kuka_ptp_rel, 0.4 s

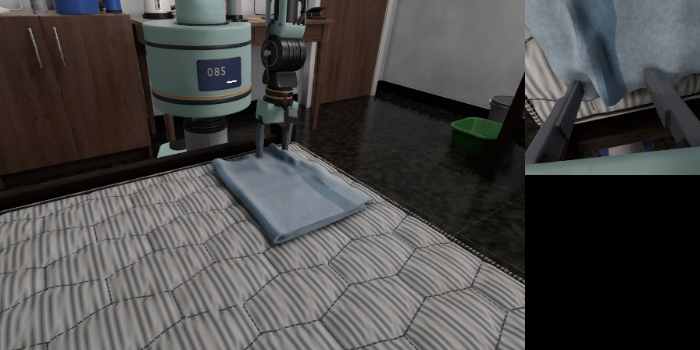R joints -6 60 -6 114 -3 6 6, 479 -14 567, 1 -9 -100, 0 -100 9, 65. Torso joints 29. Camera 1078 -413 914, -74 46 -50, 52 86 2

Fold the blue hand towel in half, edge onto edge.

PTP_REL {A1 2.20, A2 -0.75, A3 0.94, A4 0.49, A5 -0.64, A6 -0.10, A7 -1.04}
GRIP(80.0)
